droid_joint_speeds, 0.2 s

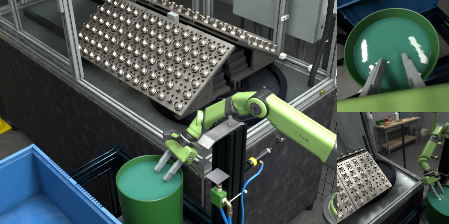R joints -6 70 62 46 60 45, 570 221 213, 15 71 -69, 99 -15 6, 44. Camera -389 986 1351, 62 -53 -58, -67 -74 -4

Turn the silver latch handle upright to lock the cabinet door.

[0.00, 0.00, 0.00, 0.00, 0.00, 0.00, 0.58]
